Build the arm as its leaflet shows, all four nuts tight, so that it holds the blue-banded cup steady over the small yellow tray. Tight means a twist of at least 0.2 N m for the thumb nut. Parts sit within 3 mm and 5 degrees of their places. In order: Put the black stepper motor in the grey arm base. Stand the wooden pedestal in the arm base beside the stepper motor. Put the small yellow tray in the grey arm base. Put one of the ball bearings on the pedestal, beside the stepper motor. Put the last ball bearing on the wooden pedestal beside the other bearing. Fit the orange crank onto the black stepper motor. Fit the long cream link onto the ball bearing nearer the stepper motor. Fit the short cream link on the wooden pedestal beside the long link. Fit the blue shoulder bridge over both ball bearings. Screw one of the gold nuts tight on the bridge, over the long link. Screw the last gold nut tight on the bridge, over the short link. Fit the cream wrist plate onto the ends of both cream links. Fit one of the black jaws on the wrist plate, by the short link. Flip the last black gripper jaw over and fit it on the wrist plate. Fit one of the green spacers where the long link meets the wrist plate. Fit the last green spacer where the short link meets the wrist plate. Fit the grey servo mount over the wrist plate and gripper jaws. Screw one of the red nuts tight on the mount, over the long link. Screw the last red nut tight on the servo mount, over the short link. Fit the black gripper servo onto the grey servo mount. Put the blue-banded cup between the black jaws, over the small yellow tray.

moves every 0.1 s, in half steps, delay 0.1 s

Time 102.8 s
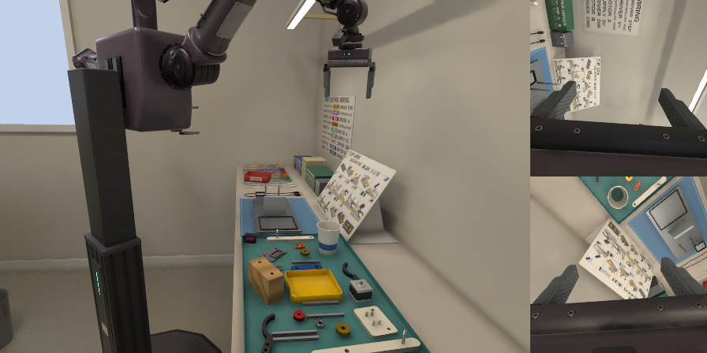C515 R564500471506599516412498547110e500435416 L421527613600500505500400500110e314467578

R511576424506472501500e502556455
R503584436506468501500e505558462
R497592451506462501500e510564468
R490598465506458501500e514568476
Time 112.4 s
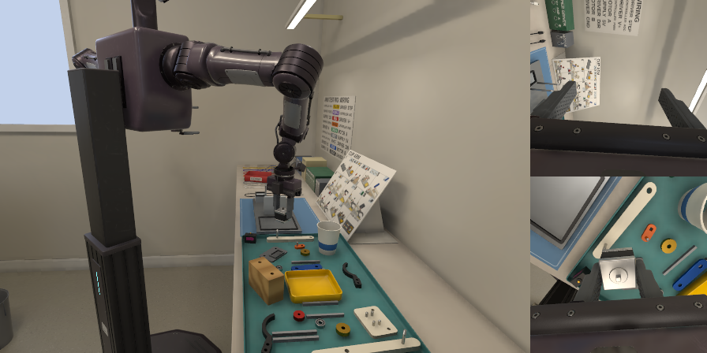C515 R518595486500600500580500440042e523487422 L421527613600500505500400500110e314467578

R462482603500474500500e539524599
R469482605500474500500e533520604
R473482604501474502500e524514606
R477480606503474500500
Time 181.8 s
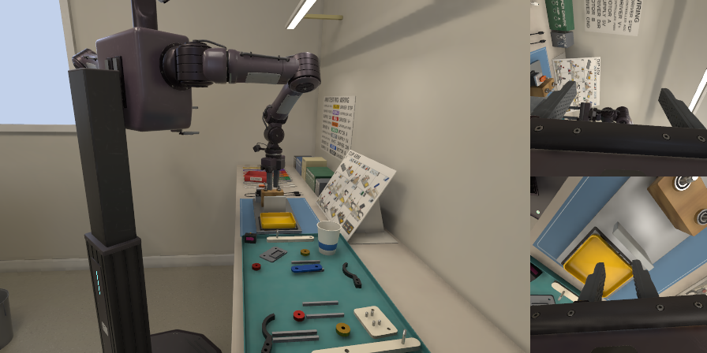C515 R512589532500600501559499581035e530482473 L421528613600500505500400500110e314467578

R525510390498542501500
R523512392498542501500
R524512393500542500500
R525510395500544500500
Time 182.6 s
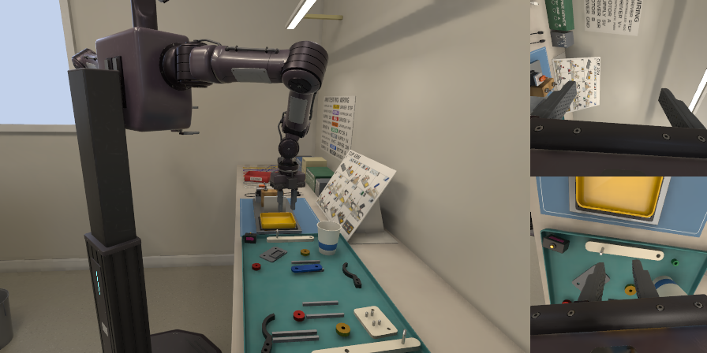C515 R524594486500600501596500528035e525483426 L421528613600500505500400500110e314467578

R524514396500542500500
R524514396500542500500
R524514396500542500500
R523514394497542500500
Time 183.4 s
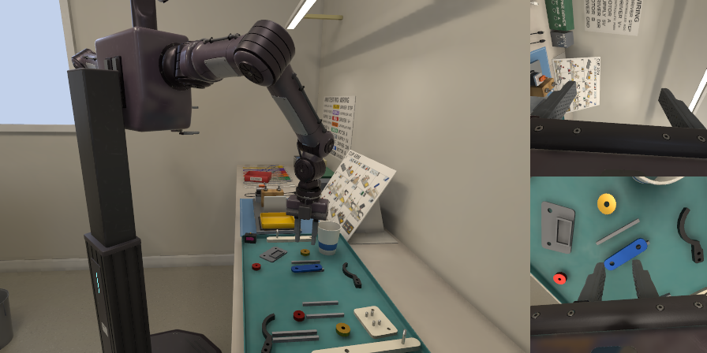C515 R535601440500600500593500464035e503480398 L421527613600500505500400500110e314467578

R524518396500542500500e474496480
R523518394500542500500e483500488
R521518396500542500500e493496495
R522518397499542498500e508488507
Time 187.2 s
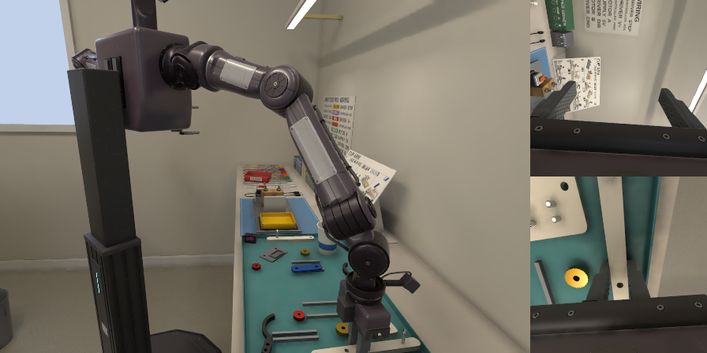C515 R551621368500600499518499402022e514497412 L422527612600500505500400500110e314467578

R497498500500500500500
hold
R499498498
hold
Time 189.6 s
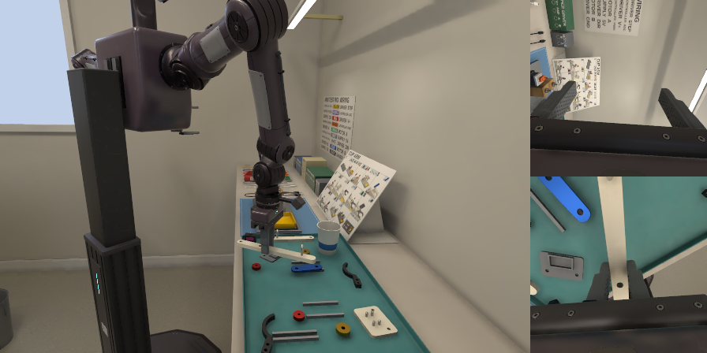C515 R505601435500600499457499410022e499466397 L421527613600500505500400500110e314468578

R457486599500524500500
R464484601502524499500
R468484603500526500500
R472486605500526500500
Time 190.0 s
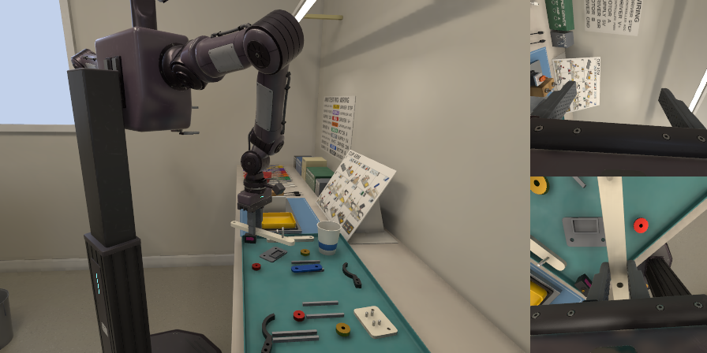C515 R496597460500600500439500421022e510478404 L421527613600500505500400500110e314467578

R476486604500526500500
R482486605500526500500
R487484608500526500500e555562610
R490484608500526500500e548548620
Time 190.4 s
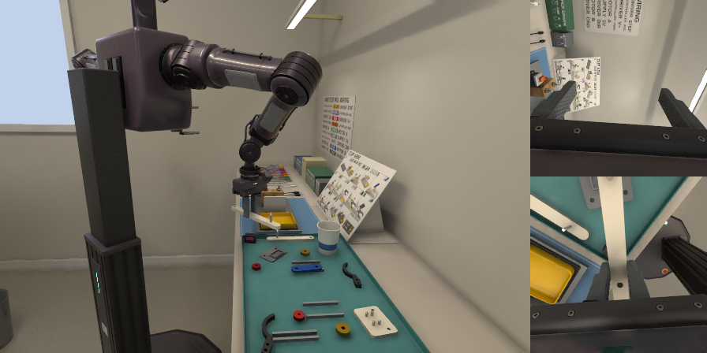C515 R491594484500600500425500434022e523493424 L421528613600500505500400500110e314467578

R494484607500524500500e537536622
R499486607500524500500
R503486606500524500500e516516616
R506484606500524500500e515490617
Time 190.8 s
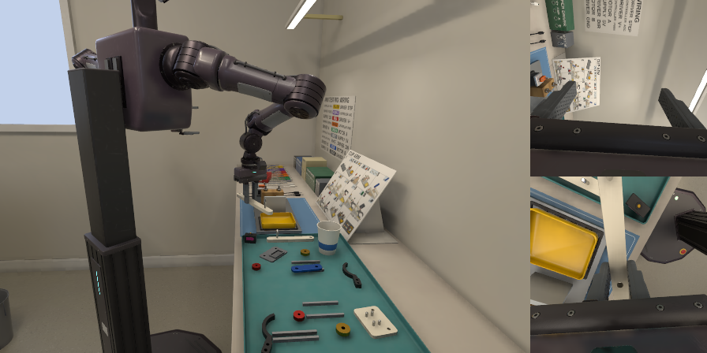C515 R491591508500600500414500448022e529500449 L421528613600500505500400500110e314467577

R510484608502524499500e510468615
R511484606502524499500e499460614
R513484605500524500500e489474601
R512484604500524500500e483480591
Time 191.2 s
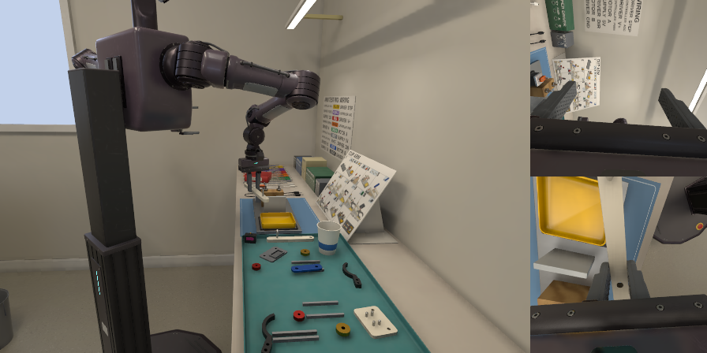C515 R493589530501600500407500463022e530494469 L421528613600500505500400500110e314467577

R513484605502524499500e474480593
R513484605502524499500e468486588
R512488604501522502500e461494585
R511492599503522500500
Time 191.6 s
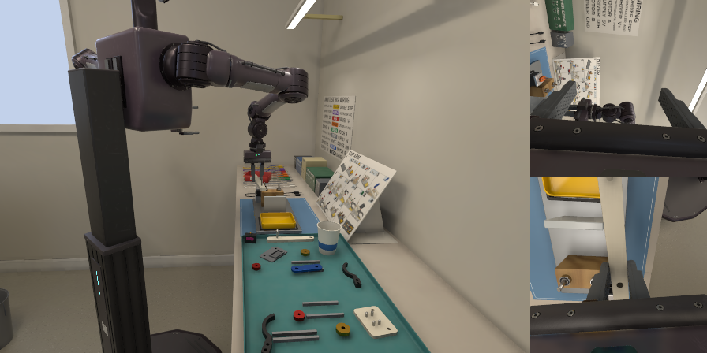C515 R496586556500600499402500482022e522490493 L421528613600500505500400500110e314467577

R509506575502516499500
R506518546502510499500
R504516517
R503504500
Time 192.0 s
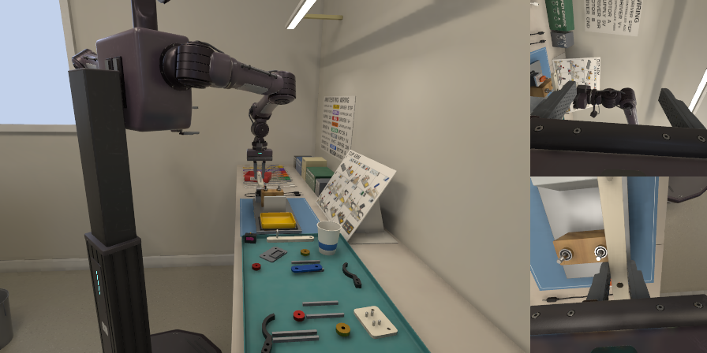C515 R497588569500600500400500491022e516492502 L421528613600500505500400501110e314467577

hold
hold
R499498498500502500500
hold
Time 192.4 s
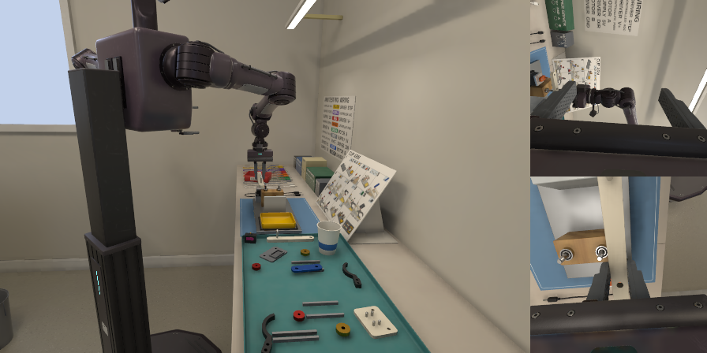C515 R498588569501600500400501491022e516492502 L421528613600500505500400500110e314467577

R504502492
R516506482
R527510473
R530510468500498503500
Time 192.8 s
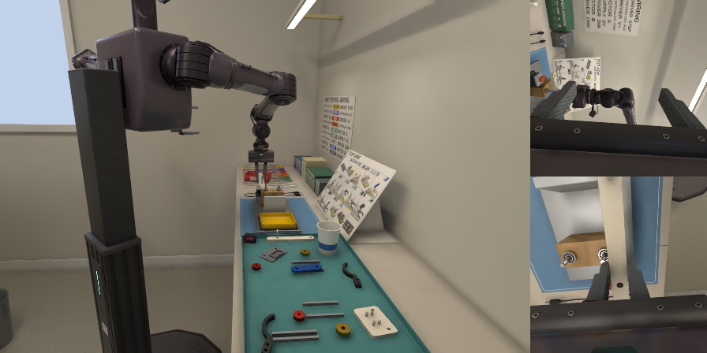C515 R500589567501600500400501492022e517492501 L421528613600500505500400501110e314467577

R526512471
R518512481
R510512490
R502510496
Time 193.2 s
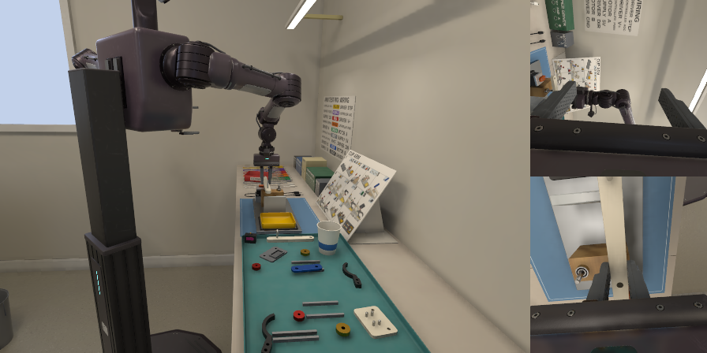C515 R505592562499600500400499491022e520493496 L421528613600500505500400500110e314467577

R500506497
R499502498
hold
hold
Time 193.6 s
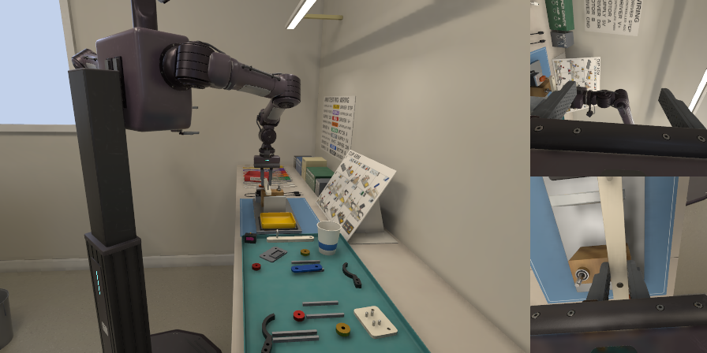C515 R505594562500600500400500491022e519494496 L421528613600500505500400500110e314467577

hold
R499508498
R499518498
R499522498
R499520498500500500500
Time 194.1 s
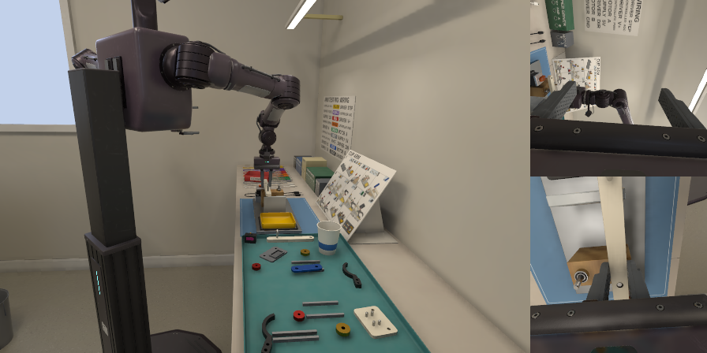C515 R505596562500600500400500491022e519495496 L421528613600500505500400500110e314467577

R499512498
R499506498
hold
hold
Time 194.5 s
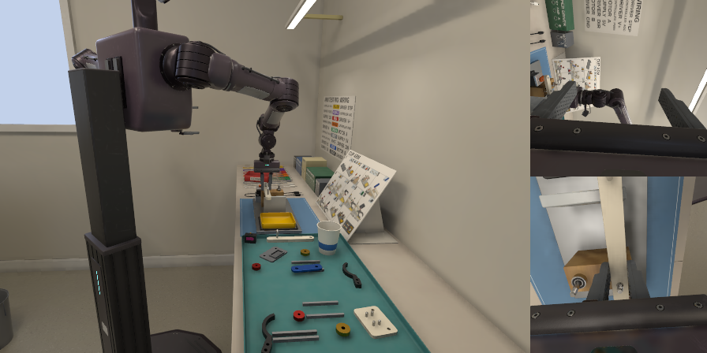C515 R505599562500600499400500491022e518497497 L421528613600500505500400500110e314467577

hold
R499502498500500500513
hold
hold
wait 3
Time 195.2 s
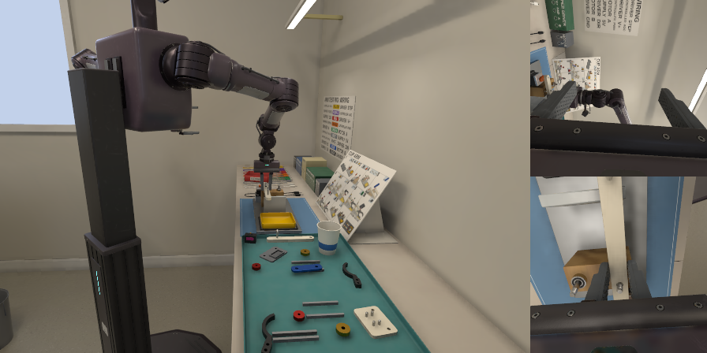C515 R505599562500600500400500491031e518497497 L421528613600500505500400500110e314467577

hold
hold
hold
hold
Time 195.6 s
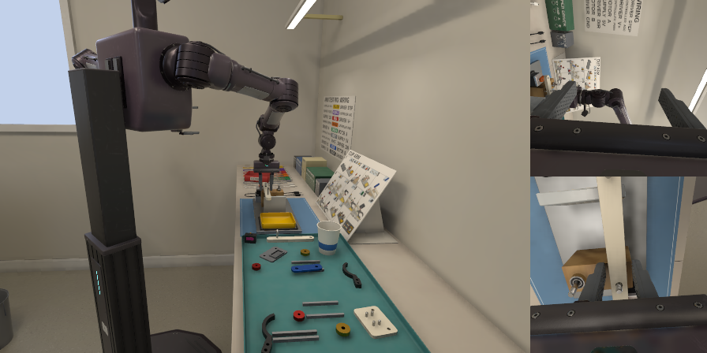C515 R505599562500600499400500491035e518497497 L421528613600500505500400500110e314467577

R501498494
R501498494
hold
hold
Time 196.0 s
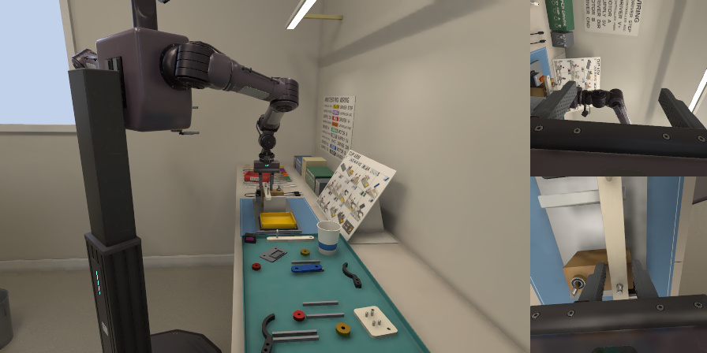C515 R505599562500600499400500491035e518497497 L421528613600500505500400500110e314467577

R502470496
R505446493500500500485e511468494
R527448476
R552468456
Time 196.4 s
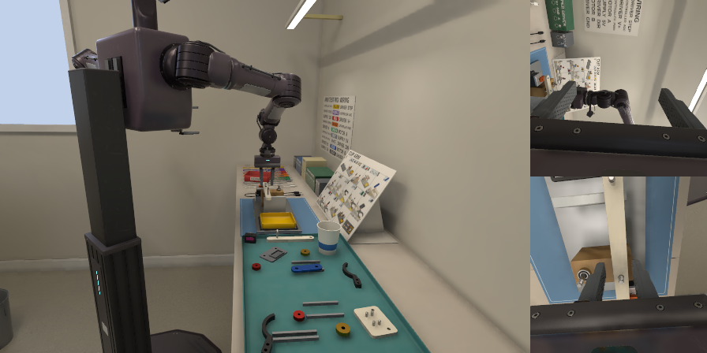C515 R506592561500600500400500491035e520494496 L421528613600500505500400500110e314467577

R573490444
R582508436
R582518433
R580518433e517494448
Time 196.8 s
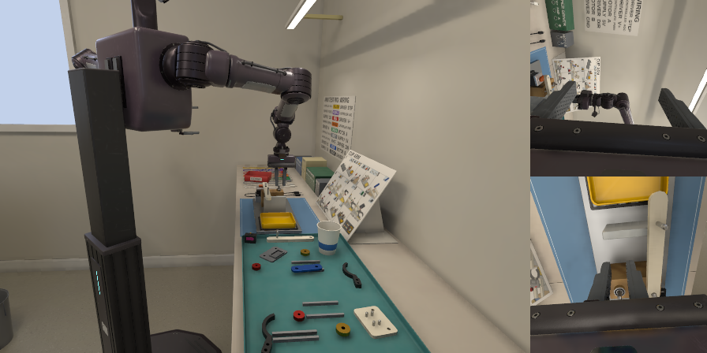C515 R522591549500600499400500491020e526491484 L421528613600500505500400500110e314467577

R573518428502498499500e516492443
R564518420
R546520407
R525522400
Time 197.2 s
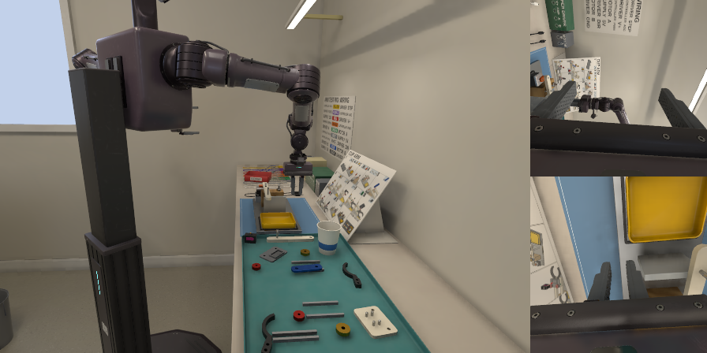C515 R539596530500600500400500490020e531490466 L421528613600500505500400501110e314467577

R498524399
R474522400
R453518407e495496427
R441518411e492494432
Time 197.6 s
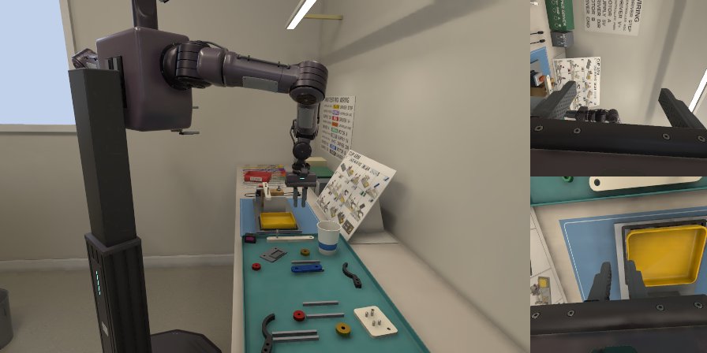C515 R534601509500600500400500490020e530490447 L421528613600500505500400500110e314467577

R436516418
R433518418
R437528422
R445540429
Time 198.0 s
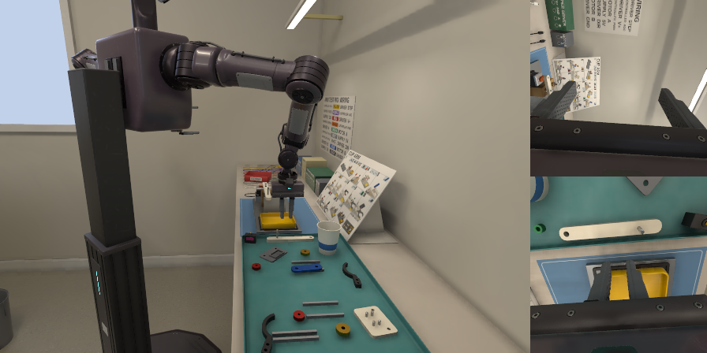C515 R520606491500600500400500491020e527490433 L421527613600500505500400500110e314467577

R464548452
R481548477
R495530494
R499510498500498500500
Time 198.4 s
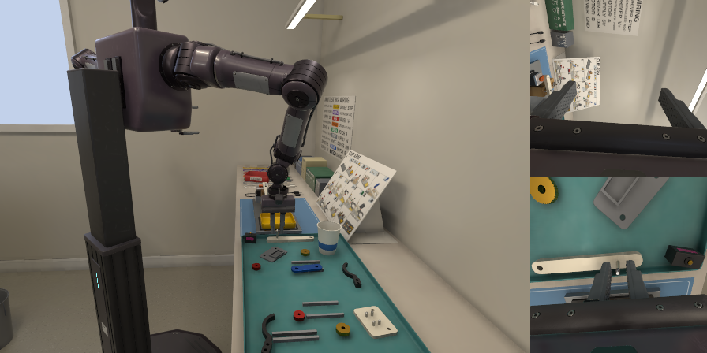C515 R515615485500600500400500490020e526493432 L421528613600500505500400500110e314467577

hold
hold
hold
hold
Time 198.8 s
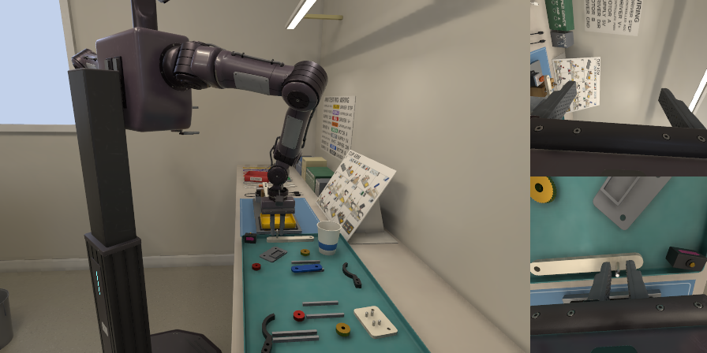C515 R515615485500600500401500490020e526493431 L421528613600500505500400500110e314467577

R500500500
hold
hold
hold
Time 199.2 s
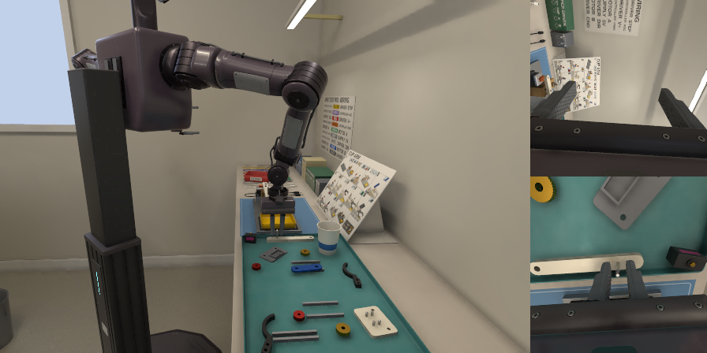C515 R515615485500600500401500490020e526493432 L421528613600500505500400500110e314467577

hold
R499506498501502502500
R500512500
R500510500500502500500
R500506500
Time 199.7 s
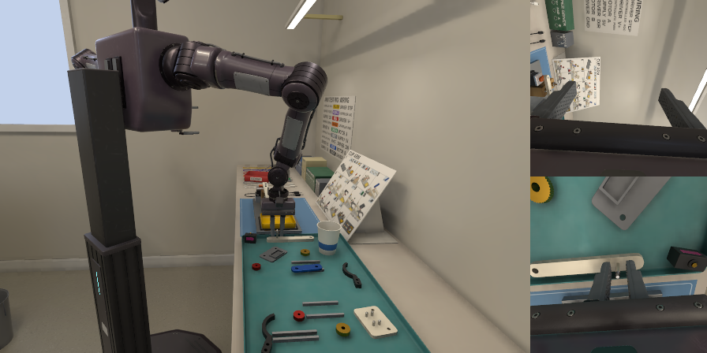C515 R515616485500600500400500491020e526494432 L421528613600500505500400500110e314467577

hold
hold
R499498498500500500493
hold
hold
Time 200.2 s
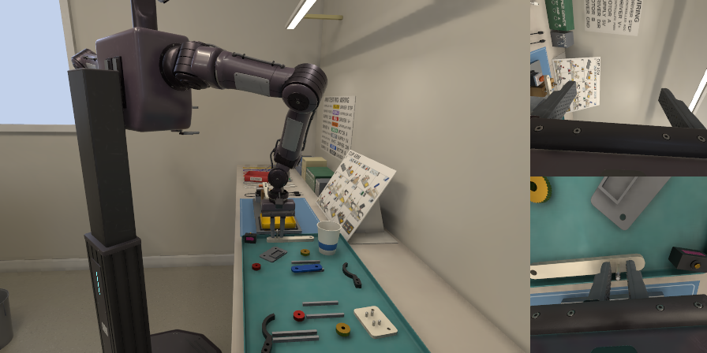C515 R515617485500600500400500491020e526494433 L421528613600500505500400500110e314467577

hold
R499500498500500500495
hold
R500500497500500500497
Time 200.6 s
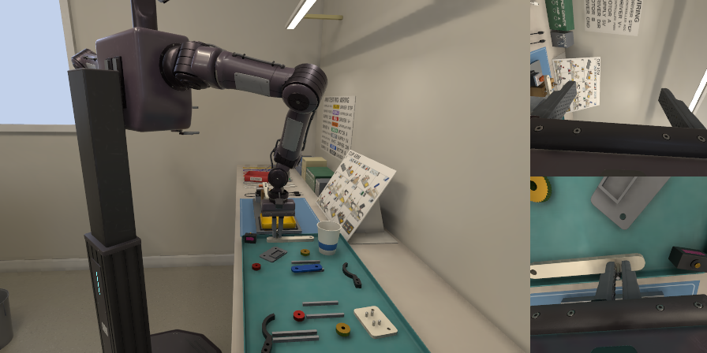C515 R515617485500600500400500491008e526494433 L421528613600500505500400500110e314467577

hold
hold
hold
R499480498500500500497e502486496
R499458498500500500504
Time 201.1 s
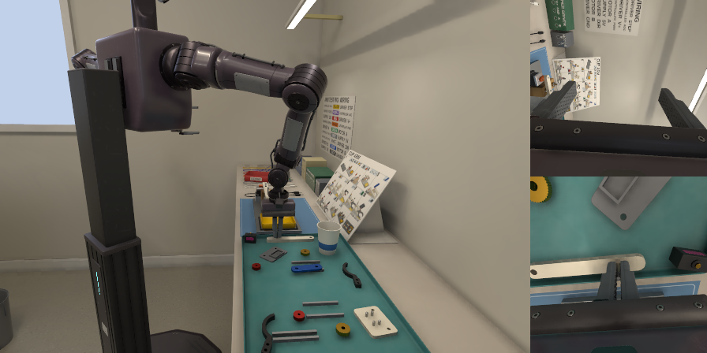C515 R515617485500600500400500491005e526494433 L421528613600500505500400500110e314467577

R499440498
R497428497
R499418496
R500414497
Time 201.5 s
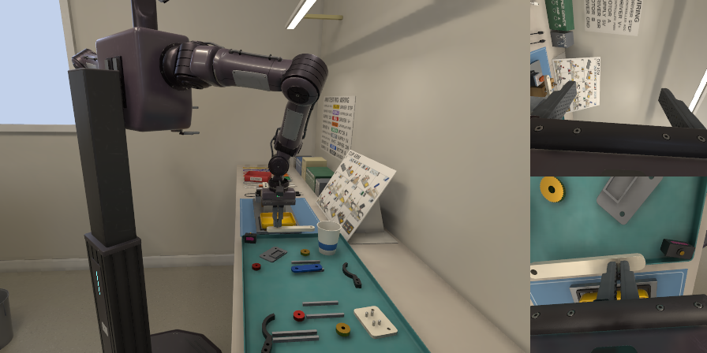C515 R515605485500600500400500491005e525489427 L421528613600500505500400500110e314467577

R500414503500496500500
R500418510500490500500
R501432530500474500500
R503450552500456500500
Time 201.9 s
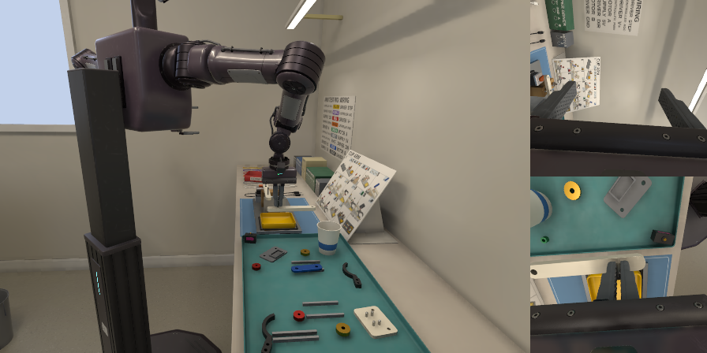C515 R516585487500600501401500485005e522484421 L421527613600500505500400500110e314467577

R503470562498448501500e532494565
R503484564500446500500e530492569
R505490563502446499500e524492571
R503492562502446499500
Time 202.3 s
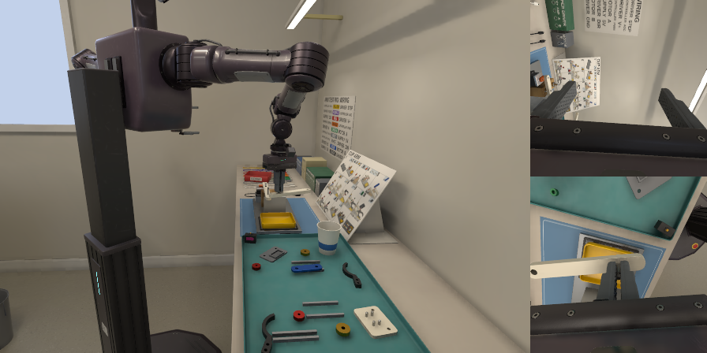C515 R516579499499600500412500453005e527483431 L421528613600500505500400500110e314467577

R502494560502446499500
R502494563502446499500
R502496563500446500500
R505498563500446500500
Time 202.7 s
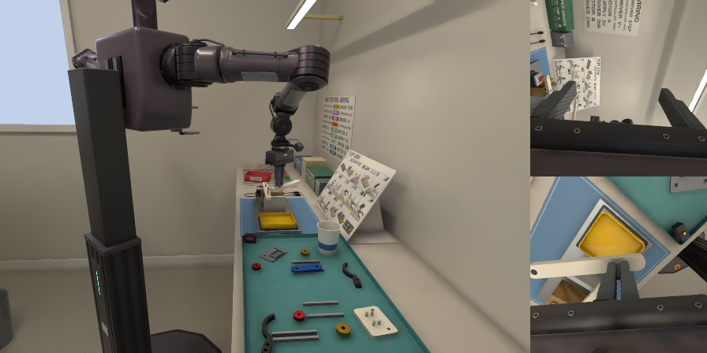C515 R517578513500600500438500421005e531482446 L421528613600500505500400500110e314467578

R505498563502446499500
R503500562502446499500
R502506560502446499500e498492571
R502512557502448499500
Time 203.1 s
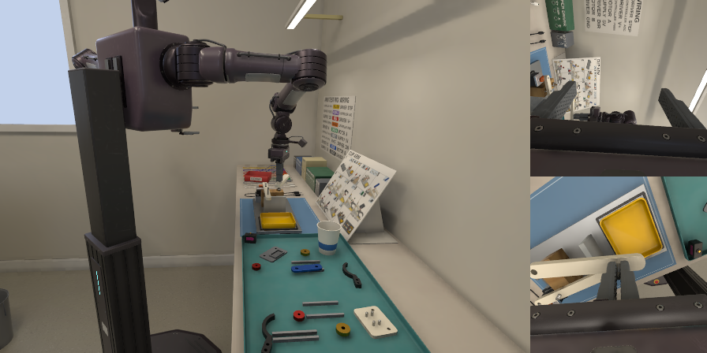C515 R518578529500600500481500402005e531481464 L421528613600500505500400500110e314467577

R502524544502460499500
R501532527501474502500
R500522510501488502500
R502508499
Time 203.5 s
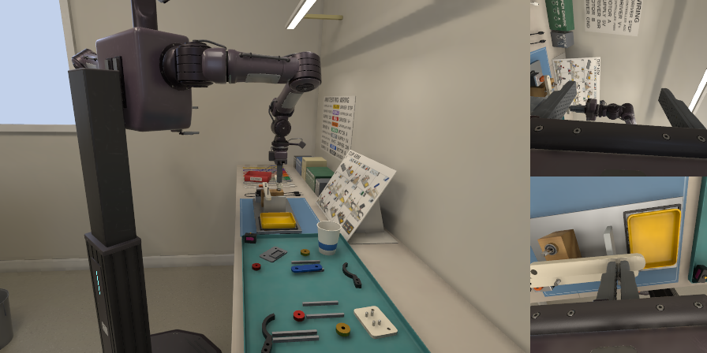C515 R518583538500600500507500400005e530482472 L421528613600500505500400501110e314467577

R501500494502500499500
R499498496
R502500499
R511508501
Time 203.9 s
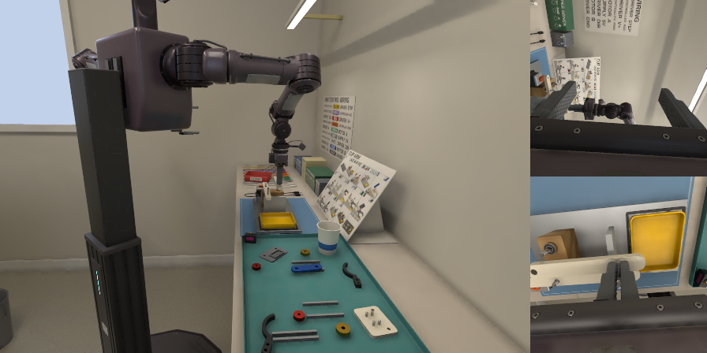C515 R518584538500600501508501400005e530483472 L421527613600500505500400500110e314467577

R518516501499500498500
R517518499
R509516498
R502512496
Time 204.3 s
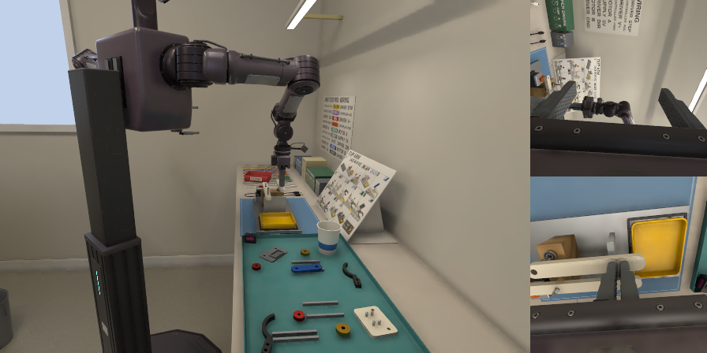C515 R521587539501600500508500400005e530484474 L421528613600500505500400501110e314467577

R502508496
R500504497
hold
hold
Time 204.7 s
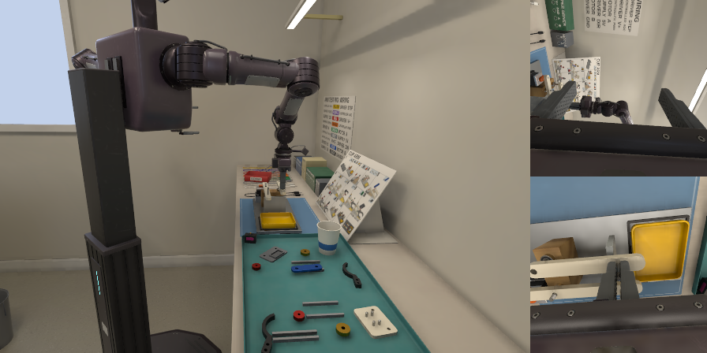C515 R522589539501600500508500400005e530485474 L421528613600500505500400500110e314467577

hold
R500508497
R500518497
R499522496
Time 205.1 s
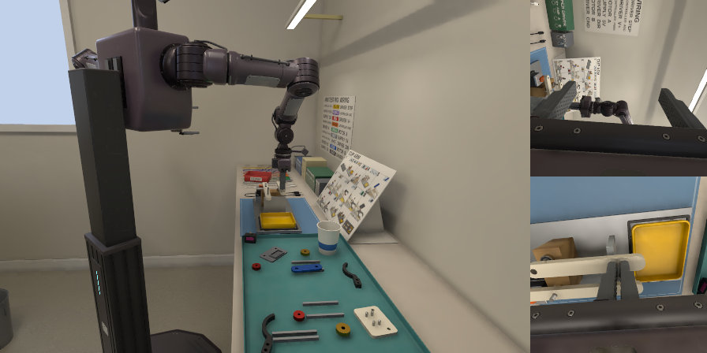C515 R522591539501600500508500400005e529486475 L421528613600500505500400500110e314467577

R500520497
R500516497
R499512498
R499510498496500501504
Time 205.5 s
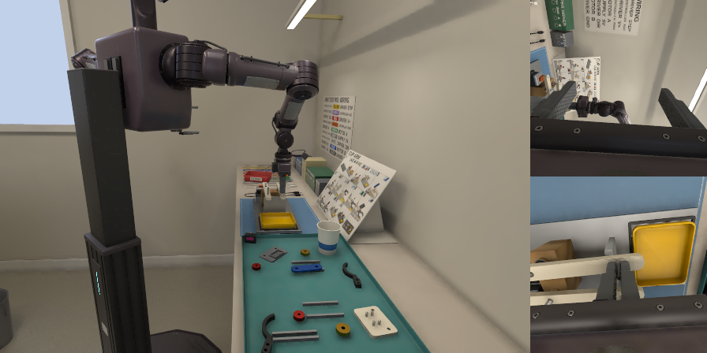C515 R522594539501600502508502400006e530487474 L421527612600500505500400500110e314467577

hold
R500504500
hold
hold
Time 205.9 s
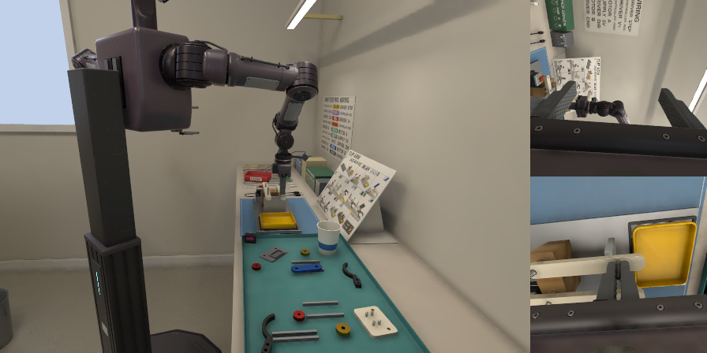C515 R522595539500600500508500400005e529488475 L421528613600500505500400500110e314467577

R499498498502500499504
hold
hold
hold
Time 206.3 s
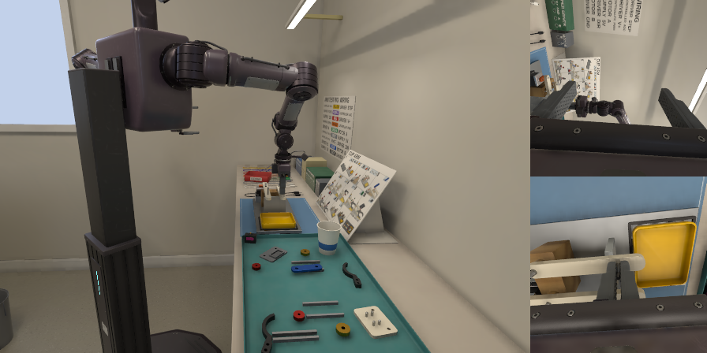C515 R522595539501600500508500400005e529488475 L421528613600500505500400500110e314467577

R500500497500500500513
hold
hold
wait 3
R499498496
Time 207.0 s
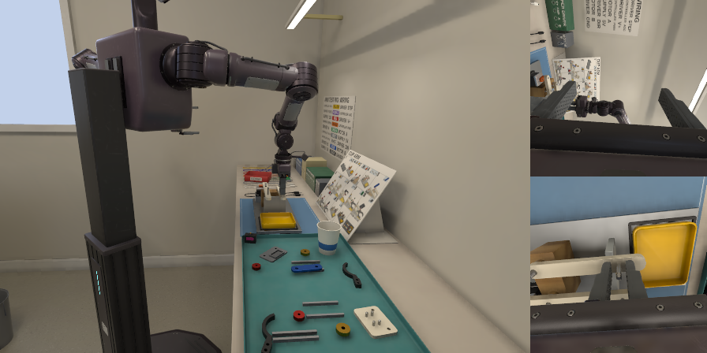C515 R522595539501600500508500400018e529488475 L421528613600500505500400500110e314467577

hold
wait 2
R500486497
R500472497
R500464497
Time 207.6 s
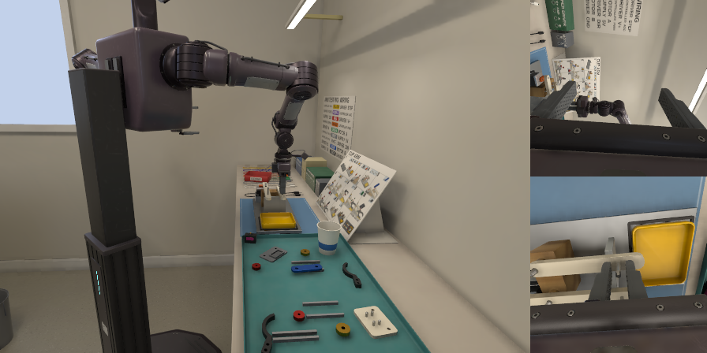C515 R522592539501600500508500400018e529487475 L421528613600500505500400500110e314467577

R499462493500500500521
R503460475
R508464450
R510486423501498502500e510484436
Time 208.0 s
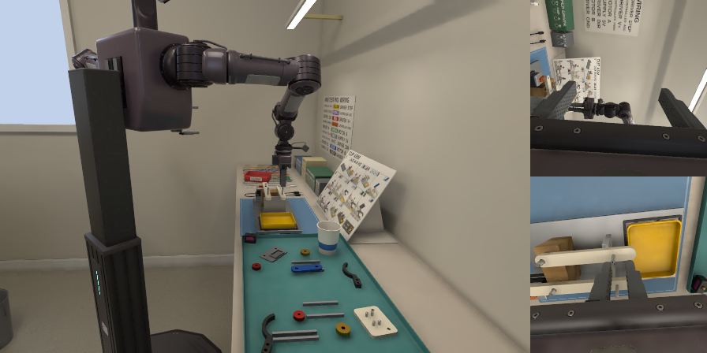C515 R522585536501600500508500400018e530484471 L421528613600500505500400501110e314467577

R511510402500496503500
R513522395
R514524396500496500500
R514526396500496500500
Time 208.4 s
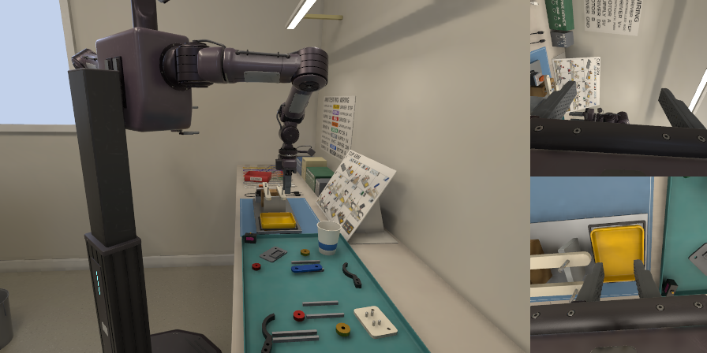C515 R526588512500600500511500401039e531482448 L421527613600500505500400500110e314467577

R512528397500496500500
R512530397
R511530399500498500500
R511532399500496500500
